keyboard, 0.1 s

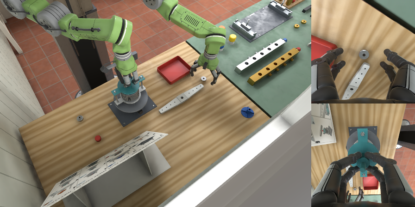R -116 703 535, 0 100 0, -57 0 82, 5, tips 19 -10 146, 18 11 145, -18 11 146, -18 -11 146. L 240 866 689, 0 100 0, 87 0 -50, 97, tips 18 57 146, 18 -55 146, -18 -55 146, -18 54 146. Base. Camera 901, 0 85 52, 100 0 0

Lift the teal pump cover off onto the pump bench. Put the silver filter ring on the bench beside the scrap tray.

R> a2 r12 s1 x5 middle 0 1 0 L> a9 r19 s3 e1 x6 index 0 1 0
